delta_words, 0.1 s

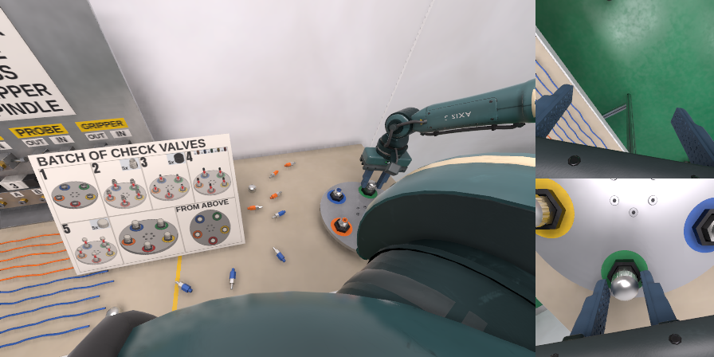R 322 453 436, 0 100 0, -100 0 10, 35. L -467 266 -149, 0 100 0, -51 0 -86, 110. Base. Head -34 45. Camera 531, 0 70 71, 100 0 0

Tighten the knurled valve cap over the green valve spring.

R right 0 close 12 B500500500
